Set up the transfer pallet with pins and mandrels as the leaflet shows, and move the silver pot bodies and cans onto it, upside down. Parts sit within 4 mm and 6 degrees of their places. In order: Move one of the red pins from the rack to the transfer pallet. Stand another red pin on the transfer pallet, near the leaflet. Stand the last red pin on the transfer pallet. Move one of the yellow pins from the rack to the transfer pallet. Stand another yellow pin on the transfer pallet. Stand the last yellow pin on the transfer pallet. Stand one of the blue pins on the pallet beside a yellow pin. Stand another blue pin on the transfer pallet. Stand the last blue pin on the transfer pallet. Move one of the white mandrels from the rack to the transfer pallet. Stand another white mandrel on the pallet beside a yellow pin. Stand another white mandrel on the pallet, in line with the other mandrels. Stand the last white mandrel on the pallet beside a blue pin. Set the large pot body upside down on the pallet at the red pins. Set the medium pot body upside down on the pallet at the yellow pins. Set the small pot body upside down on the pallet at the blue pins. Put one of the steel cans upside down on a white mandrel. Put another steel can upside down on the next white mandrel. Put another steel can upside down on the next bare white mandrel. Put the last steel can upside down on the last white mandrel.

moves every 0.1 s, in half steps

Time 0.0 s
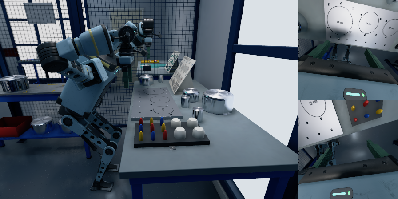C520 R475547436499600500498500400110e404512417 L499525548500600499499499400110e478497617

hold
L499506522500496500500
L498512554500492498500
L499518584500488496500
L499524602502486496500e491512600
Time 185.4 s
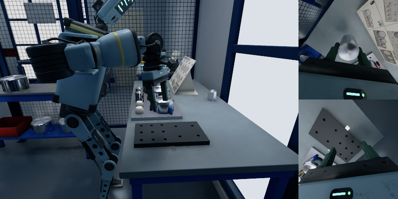C520 R510555394515598491446500416079e435510362 L524555641501600501559500419055e448498648

L471492395498526502500e494496502
L473492395498524500500e502494496
L473496393498524500500e510490492
L475496393498526500500
L475496393500526502500
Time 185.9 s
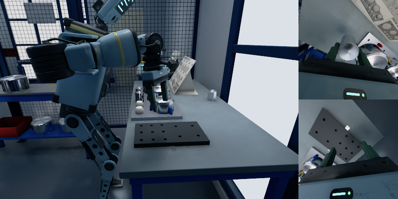C520 R510555394515598491446500416079e435510362 L517552613501600500539500408055e449496648

R500500500 L473494393500526502500
L473494393498526502500e535476479
L473494395498526500500e541472473
L475496395500526500500e549474467
L475494395498526500500e551472461
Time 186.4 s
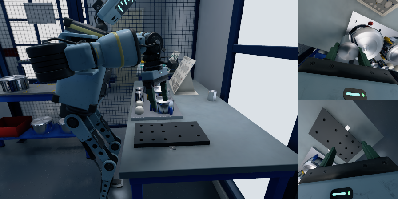C520 R510555394515598491446500416079e435510362 L510551584501600501515501401055e459490641

L473496395498524502500e553472458
L475492395498524500500e558472448
L473494395500526500500e560470440
L473496395500526500500e560470432
L475494395498526502500
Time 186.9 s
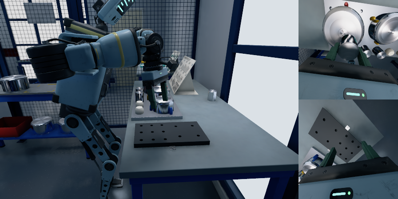C520 R510555394515598491446500416079e435510362 L503549556500600501491501400055e475482626

L475494395498526502500
L475494395500524500500e553476411
L475494395500524500500e547476407
L475494395498526500500e541484409
L475494395498526500500e537490405
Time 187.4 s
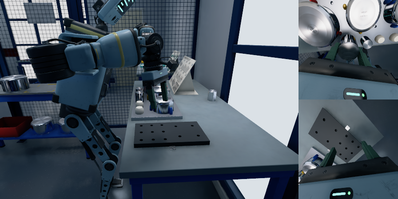C520 R510556394515598491446500416079e435510362 L496548527500600500468500405055e489476601

L475494397500526500500e531492401
L475494395500526500500e525496399
L473498395498526500500e519502399
L475496395498526500500e511502396
L475516401498524500500e509512402
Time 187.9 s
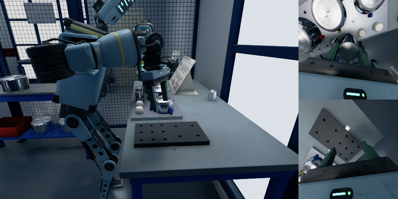C520 R510555394515598491446500416079e435510362 L490546499500600500446500416055e495475573

L477542409500524500500e509528402
L484566430500522500500e506536422
L489588458498514500500e510546446
L495592482498506500500
L500582496
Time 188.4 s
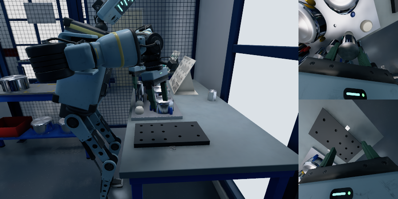C520 R510555394515598491446500416079e435510362 L485564482500600500433500426055e497486554

L502558500
L500528500
L500508502
hold
hold
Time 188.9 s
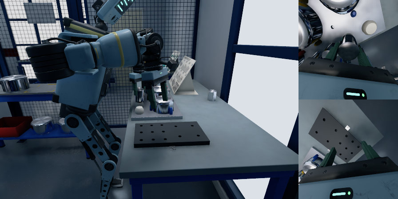C520 R510555394515598491446500416079e435510362 L486572482500600500433500425055e499490553

hold
hold
L498514500
L494530500
L494542498
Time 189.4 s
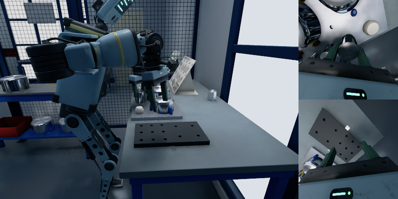C520 R510555394515598491446500416079e435510362 L485577482500600500433500425055e499492552

L498544498
L500538500
L500528500
L500516500498502498500
hold
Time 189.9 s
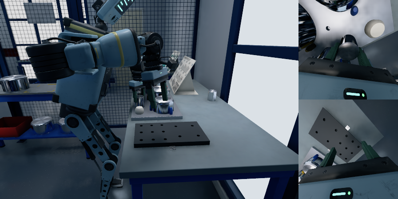C520 R510555394515598491446500416079e435510362 L485584482500600500433500426055e499497550

L502506500500500500500
hold
hold
L500506500502500500525
hold
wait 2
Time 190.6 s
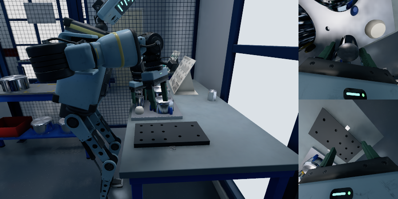C520 R510556394515598491446500416079e435510362 L485585482500600500433500426080e499497550

L500500500
hold
L500482500
L500448502
L506420510500496500500e495448526
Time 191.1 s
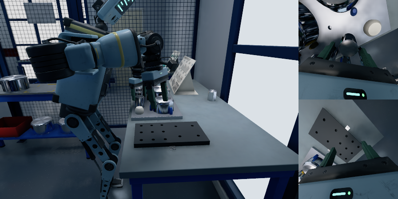C520 R510555394515598491446500416079e435510362 L485577483500600500433500426080e499494551

L511406524500490498500e493436542
L519414547500484498500e494442564
L530432571500480498500
L537454589500476498500
L541468597500476496500
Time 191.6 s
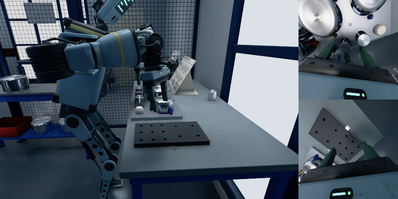C520 R510556394515598491446500416079e435510362 L492559500503600500447501415080e497481570

L543478599500476496500e485478600
L543482599502476496500e479484597
L541480599502476496500e473486597
L541480601500476496500e467492593
L543480601500476496500e461494595
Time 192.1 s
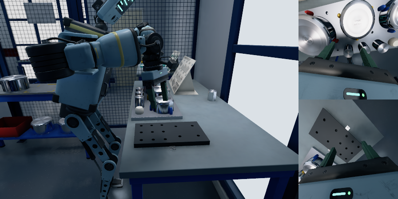C520 R510556394515598491446500416079e434510362 L504553527507600501468503405080e491477597

L541482601502476498500e461504587
L541478597502476496500e458502579
L543478599500476496500e452500575
L543482599500476496500
L541480601502476496500
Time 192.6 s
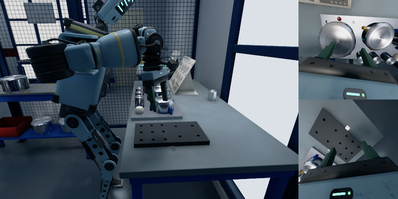C520 R510555394515598491446500416079e435510362 L515548554509600503490504401080e479478619

L543480601502476496500
L543480599500476496500
L543480599500476496500e459512543
L541480599502476496500e463506533
L541480599502476496500e467508529
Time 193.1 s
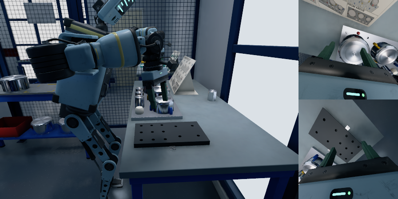C520 R510555394515598491446500416079e435510362 L526543582511599505512504401080e467482633

L543478599500476496500e471514527
L543478601500476496500e475510521
L543482601502476496500e482508515
L543478599502476494500e488504510
L541480599502476496500
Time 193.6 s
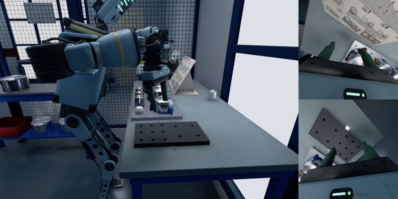C520 R510555394515598491446500416079e435510362 L537537609514599508535503406080e461484638

L541480601500476496500
L541480601500476496500
L543480601502476494500
L543480599502476494500
L543480597502476496500e529492477
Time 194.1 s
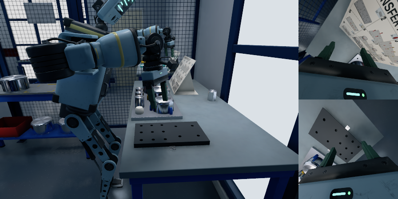C520 R510555394515598491446500416079e435510362 L548532637514598511555501416080e463486637

L543478597502476496500
L539478589502478494500
L532482573500482496500
L523490547500488496500
L513496518
